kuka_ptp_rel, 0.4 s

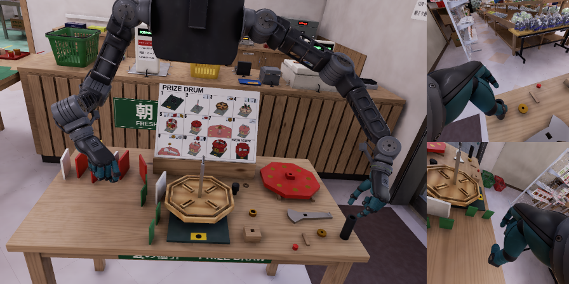R joints 3 24 -2 104 51 -79 -46, 478 -248 973, 0 0 -100, 58 82 0, 29, tips 16 16 107, 16 78 108, 6 44 74, -10 40 66. L joints 30 69 -59 57 143 -39 -46, 508 551 934, 0 -46 -89, -100 0 0, 29, tips 15 -16 124, 15 -77 125, 6 -43 74, -10 -40 66. Torso joints 528. Base. Camera 1208 -11 1516, -88 9 -47, 5 99 10

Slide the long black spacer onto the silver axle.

R: GRIP(29.6)
L: PTP_REL {A1 0.03, A2 -1.50, A3 0.47, A4 -2.57, A5 0.07, A6 -1.00, A7 -1.28}
L: GRIP(28.7)
